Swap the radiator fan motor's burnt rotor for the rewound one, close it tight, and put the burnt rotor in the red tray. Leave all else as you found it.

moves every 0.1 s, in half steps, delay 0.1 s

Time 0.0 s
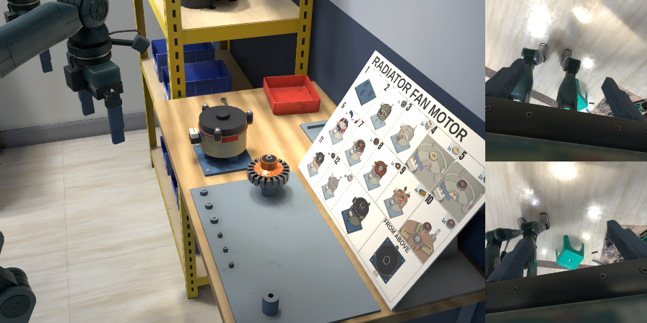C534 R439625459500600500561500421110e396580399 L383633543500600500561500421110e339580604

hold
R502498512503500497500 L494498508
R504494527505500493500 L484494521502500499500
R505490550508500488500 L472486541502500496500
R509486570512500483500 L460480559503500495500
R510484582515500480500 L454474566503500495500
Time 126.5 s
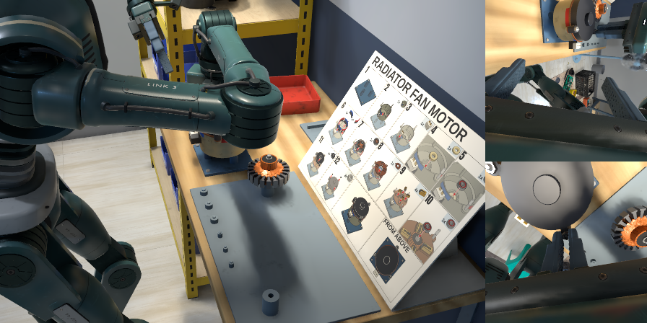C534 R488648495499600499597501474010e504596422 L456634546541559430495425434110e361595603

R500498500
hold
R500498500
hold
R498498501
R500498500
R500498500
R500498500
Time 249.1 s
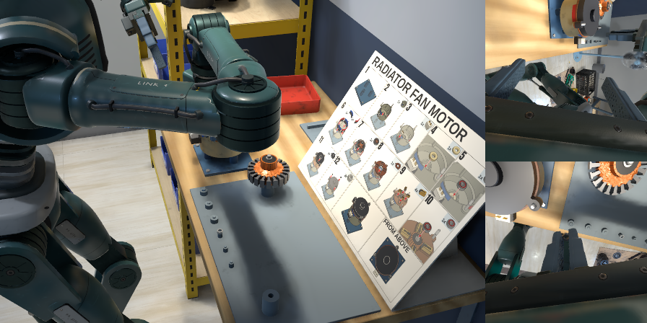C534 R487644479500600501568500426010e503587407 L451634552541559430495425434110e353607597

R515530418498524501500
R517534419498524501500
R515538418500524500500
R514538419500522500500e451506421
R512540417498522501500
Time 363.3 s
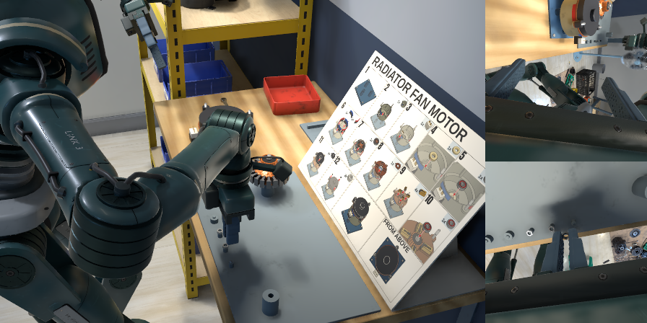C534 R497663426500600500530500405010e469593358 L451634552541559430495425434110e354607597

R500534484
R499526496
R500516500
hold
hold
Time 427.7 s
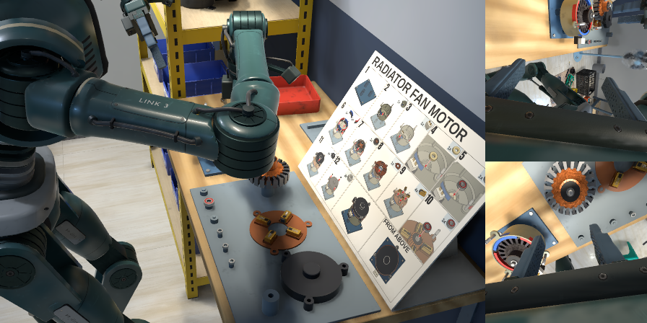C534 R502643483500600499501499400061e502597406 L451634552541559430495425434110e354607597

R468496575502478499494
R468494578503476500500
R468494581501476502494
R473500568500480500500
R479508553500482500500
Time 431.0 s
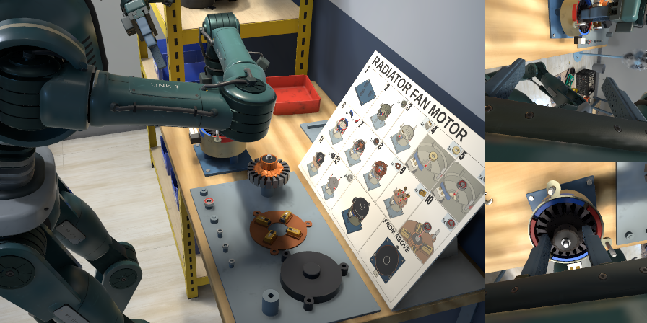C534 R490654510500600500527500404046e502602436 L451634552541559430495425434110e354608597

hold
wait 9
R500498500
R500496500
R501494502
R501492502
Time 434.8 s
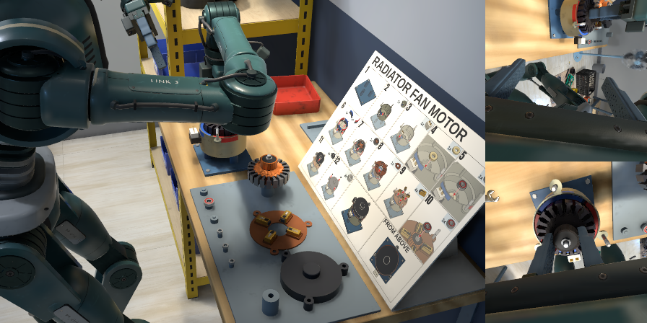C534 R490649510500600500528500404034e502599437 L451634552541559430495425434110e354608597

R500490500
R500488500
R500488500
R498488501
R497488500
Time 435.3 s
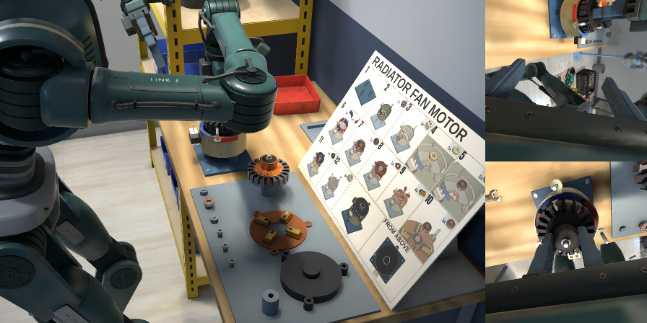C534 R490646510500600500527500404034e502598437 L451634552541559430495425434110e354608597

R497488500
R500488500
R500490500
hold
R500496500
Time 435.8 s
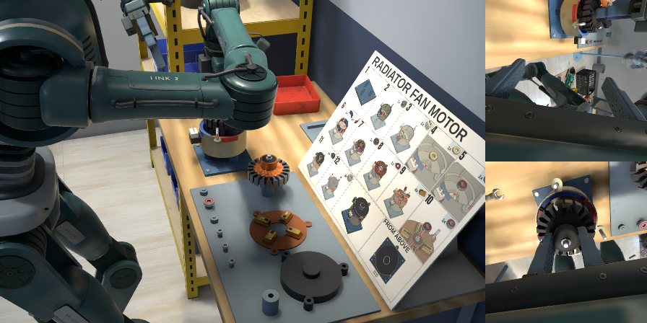C534 R490644511500600500527500404034e503597437 L451634552541559430495425434110e354608597

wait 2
R500492500
R500488500
R500480500
R500476500
R500472500
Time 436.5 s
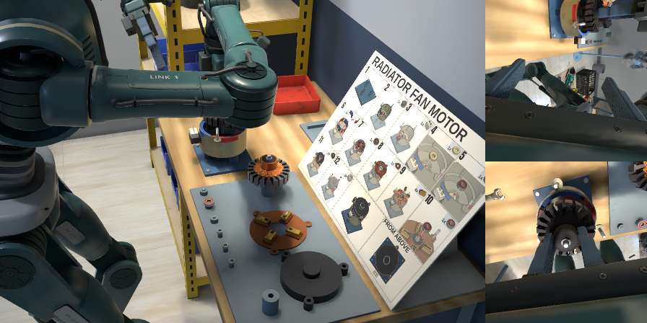C534 R490642511500600500528500404034e503596437 L451634552541559430495425434110e354608597

R500472500
R499472498
R497472497
R499470498
R501472502e501474502
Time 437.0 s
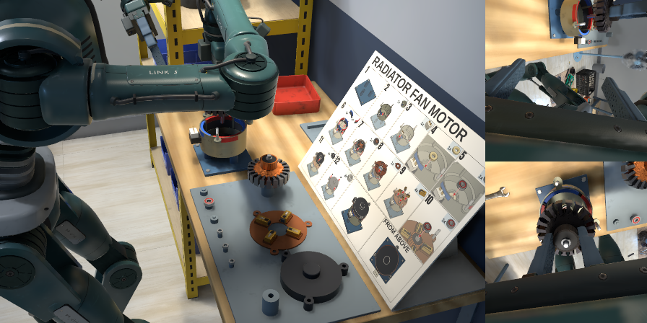C534 R490635510500600500528500404034e503592437 L451634552541559430495425434110e354608597

R501472502
R501472502e500472500
R500474500
R500480500
R500484500
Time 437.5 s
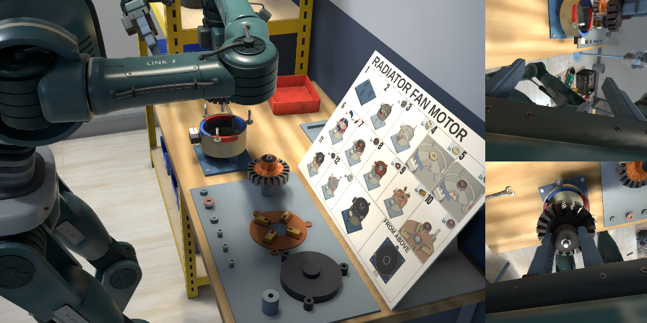C534 R490628510500600500528500404034e503586438 L451634552541559430495425434110e354607597

R501484502
R500488500
R500492500
hold
R502496499
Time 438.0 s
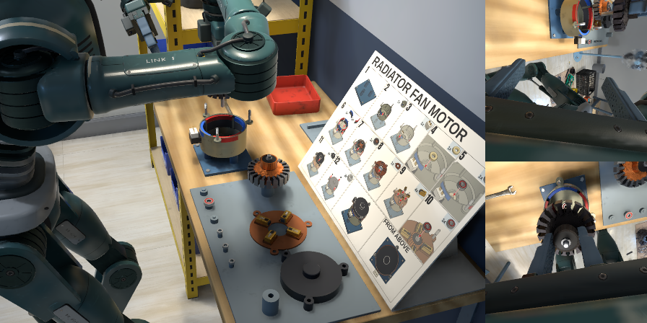C534 R490626511500600500527500404034e503585438 L451634552541559430495425434110e354607597

hold
hold
hold
R502496483
R505494465e505492465
R511494444e504476442
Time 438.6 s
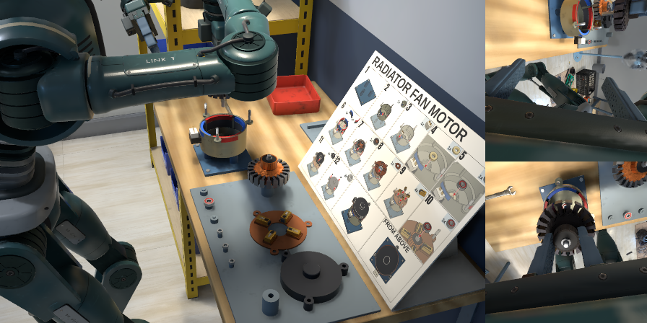C534 R491626509500600500528500404034e503585437 L451634552541559430495425434110e354607597

R513496430e503476425
R512496423
R512494420
R513494422
R516494425
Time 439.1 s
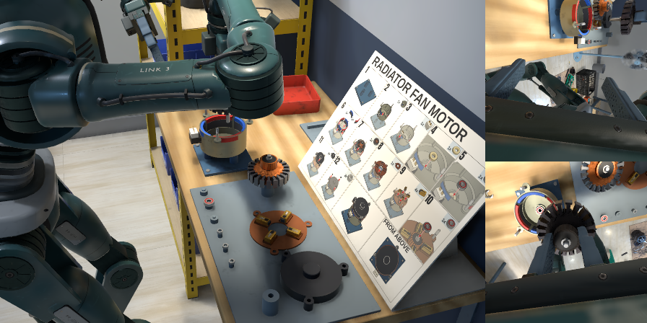C534 R494625491500600500528500404034e504582417 L451634552541559430495425434110e354608597

R516496425
R516496422
R515498420e475500422
R513500422
R515500423
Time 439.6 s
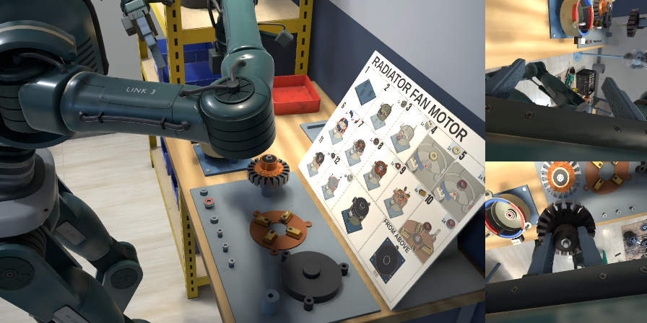C534 R498625470500600500528500404034e499583396 L451634552541559430495425434110e354608597

R519498422
R519498419
R517500419
R516502422
R517502424
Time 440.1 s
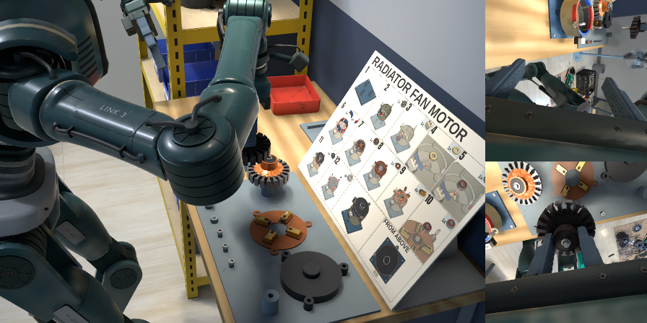C534 R503625449500600500528500404034e489586377 L451634552541559430495425434110e354608597

R517500424
R517498424
R516500425
R516502428
R514508426
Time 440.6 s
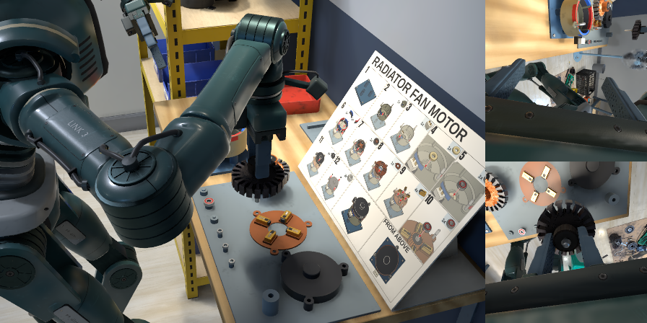C534 R508626428500600500528500404034e475587362 L451634552541559430495425434110e354608597

R513514425
R512514423
R512514426
R509518436
R507526445
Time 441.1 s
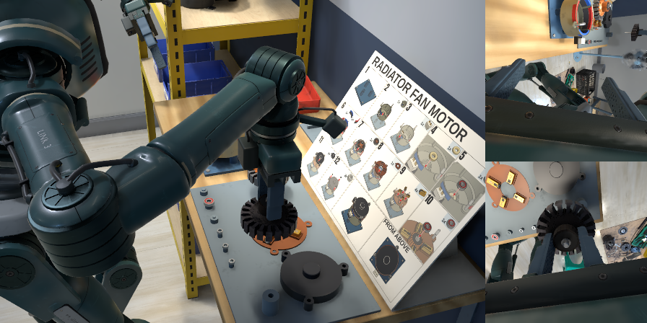C534 R512630408500600500528500404034e461588354 L451634552541559430495425434110e354608597

R506536464
R503546482
R502542496
R498532501
R498522501
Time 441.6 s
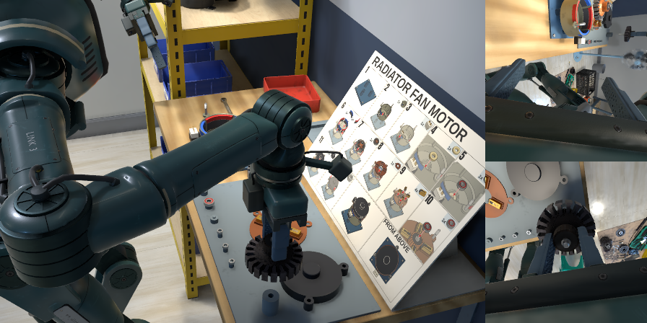C534 R513641399500600500528500404034e455588351 L451634552541559430495425434110e354608597

R498514501
hold
hold
hold
hold
hold
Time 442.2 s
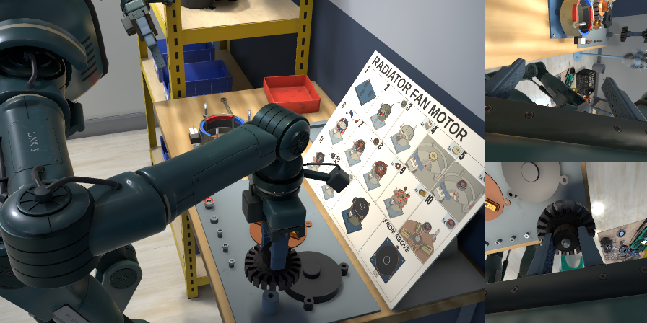C534 R513645399500600500528500404034e455589351 L451634552541559430495425434110e354608597

R500500500
R500502500
R500504500
R500502500
R500504500
R499504498
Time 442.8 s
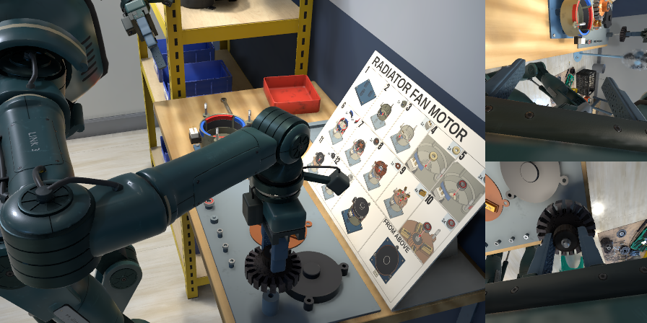C534 R513646399500600500528500404034e455589351 L451634552541559430495425434110e354608597

R500504500
R498502501
R500502500
R500502500
hold
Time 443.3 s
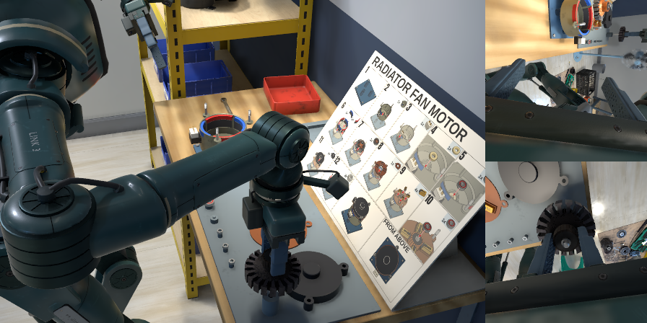C534 R513648399500600500527500404034e455589351 L451634552541559430495425434110e354608597

hold
R500498500
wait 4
R498500501
hold
R500500500
R500500500
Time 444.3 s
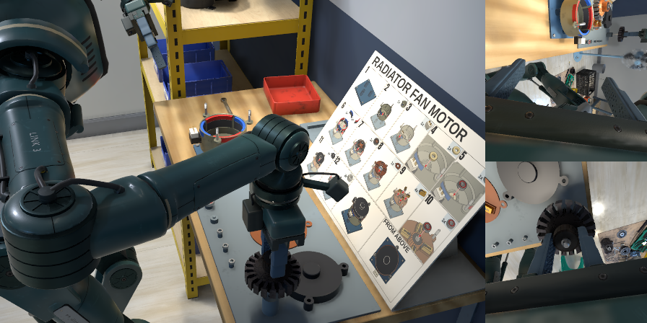C534 R513649399500600500528500404034e456589351 L451634552541559430495425434110e354608597

R500502500
R498502501
R500502500
R500504500
R502504499
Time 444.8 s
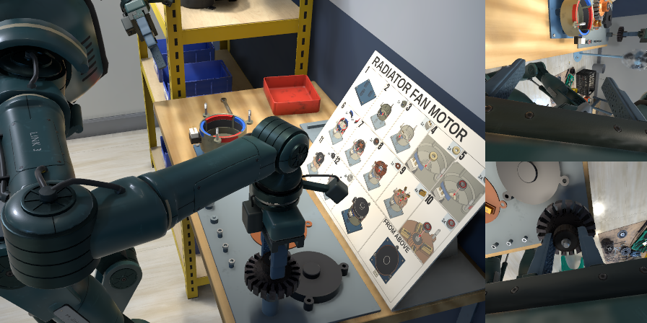C534 R513650399500600500528500404034e456589351 L451634552541559430495425434110e354608597

R502502499
R502500499
R502502499
R502502499
R502502499
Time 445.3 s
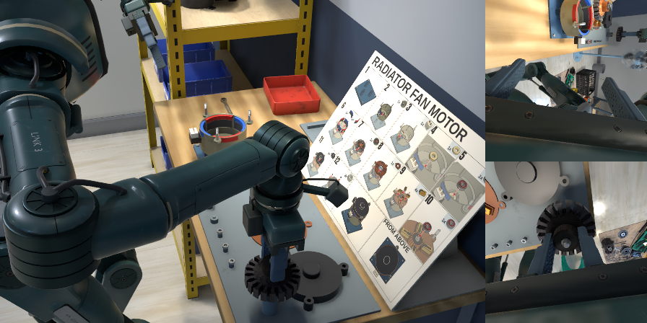C534 R513651399500600500528501404034e456589351 L451634552541559430495425434110e354608597

R502502499
R502504499
R503504497
R502502496
R500502497
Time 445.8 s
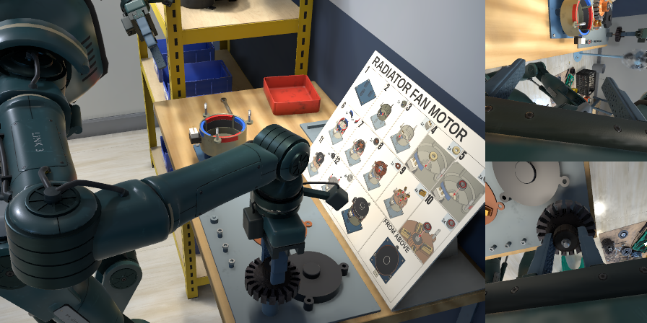C534 R513653399499600501528501404034e456590351 L451634552541559430495425434110e354608597

R500502497
R502502499
R502502499
R503502497
R503502497
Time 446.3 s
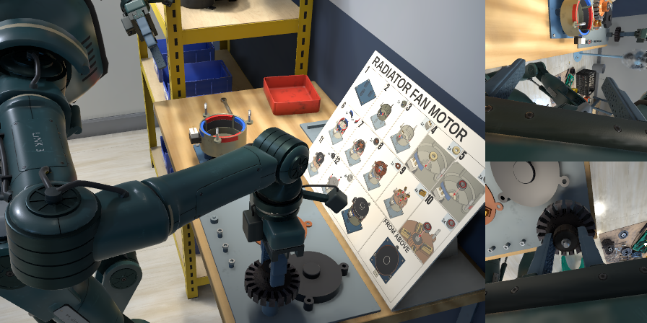C534 R513654399500600501528501404034e456590351 L451634552541559430495425434110e354608597

R502502499
R502504499
hold
R500502497
R500502497
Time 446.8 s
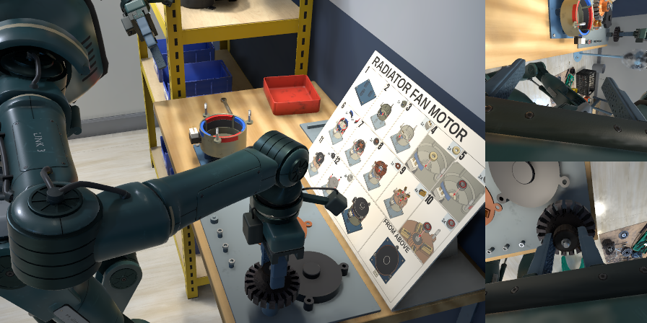C534 R513655399500600501528501404034e456590352 L451634552541559430495425434110e354608597

R500504497
R502502499
R502502499
R502502499
R502502499
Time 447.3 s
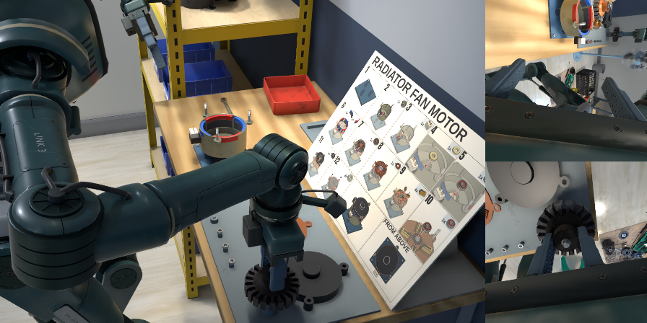C534 R513656399500600500528501404034e456590352 L451634552541559430495425434110e354608597

R502502499
R500502497
R500504497
R500506497
R500498500500500500500
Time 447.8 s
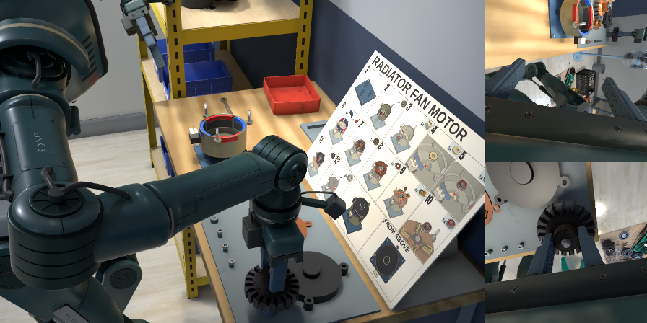C534 R513657399500600500528500404034e456590352 L451634552541559430495425434110e354608597

R500498497
hold
hold
hold
hold
R500500497497500500515
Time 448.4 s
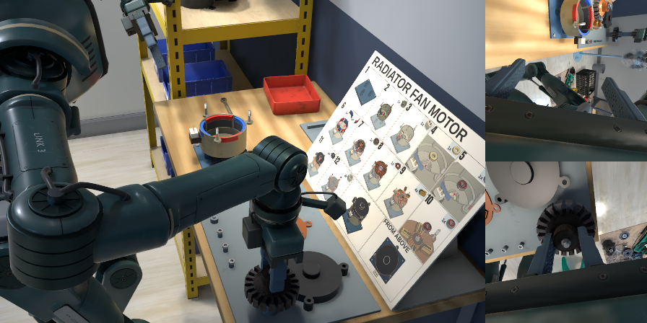C534 R513657399500600501528501404034e456590351 L451634552541559430495425434110e354608597

R500500497497500500513
hold
hold
hold
hold
R500482500
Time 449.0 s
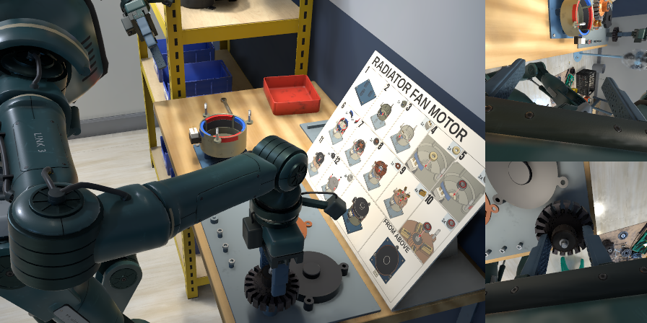C534 R513657399500600500528500404047e456590352 L451634552541559430495425434110e354608597

R503464503
R503454516497500500500
R502454534
R504462559
R505474576
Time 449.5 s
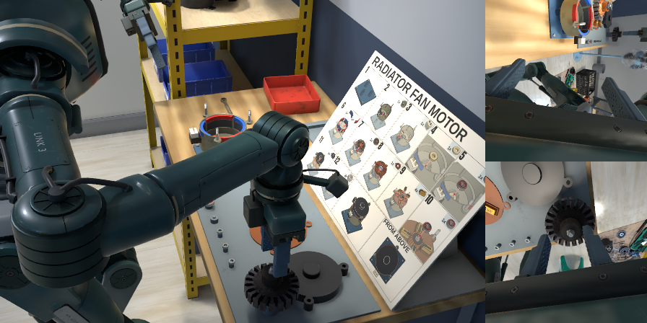C534 R514648403500600499528499404047e458590352 L451634552541559430495425434110e354608597

R503484583
R499490584
R497496588
R498500589
R501502590e562506553
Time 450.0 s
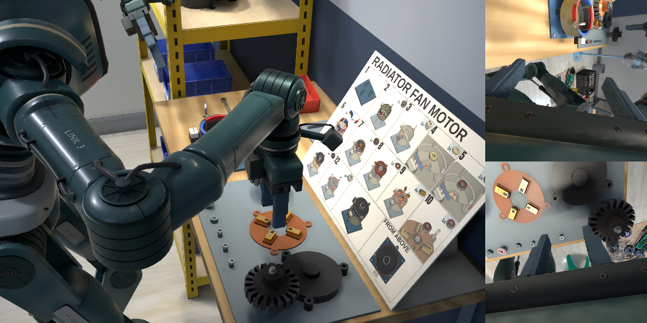C534 R514643424500600498528498404047e474593362 L451634552541559430495425434110e354608597

R501502587
R500500588
R498498589
R499498587
R499500581
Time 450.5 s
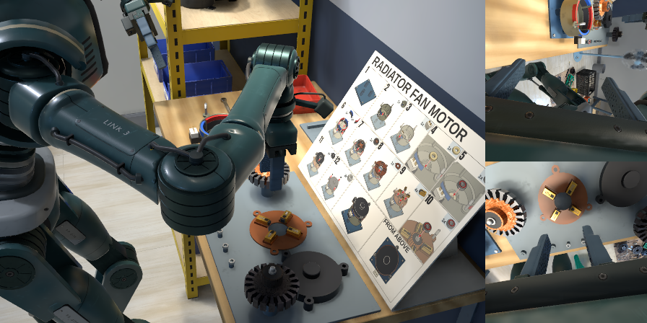C534 R514644448500600498528498404047e490595379 L451634552541559430495425434110e354608597

R502502581
R505502581
R504506571
R503510557
R504514536
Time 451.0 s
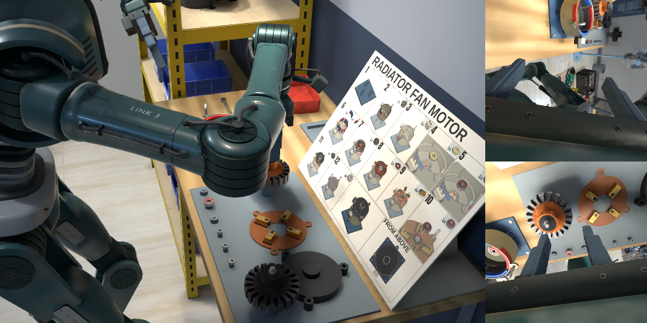C534 R514644470500600498528498404047e499597398 L451634552541559430495425434110e354608597

R502518522
R502518509
R501514504
hold
R500502500
